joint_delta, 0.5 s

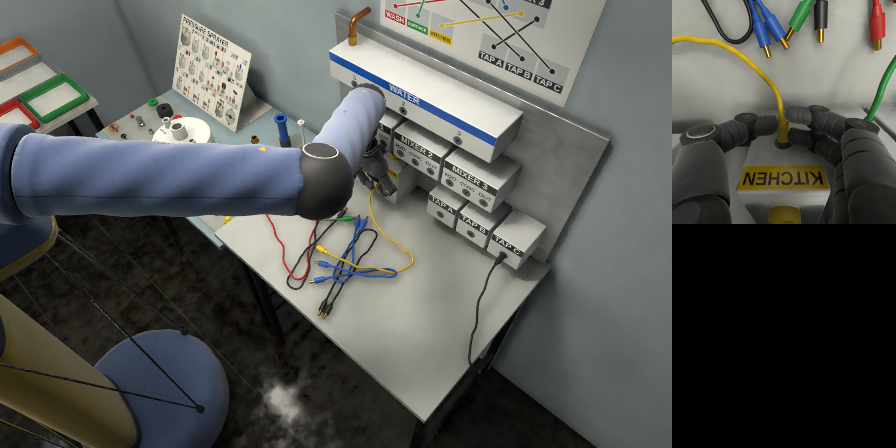R joints 74 36 -100 75 -59 -15 38, 906 -287 879, 20 -1 -98, 2 100 -1, 8, tips 0 -17 158, 15 10 160, -15 15 160. Torso joints 929. Base. Camera 254 -970 1961, 35 49 -80, 76 -64 -6

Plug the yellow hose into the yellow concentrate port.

R500498500497500501499512t500495501i500511501m500504500 B500500500
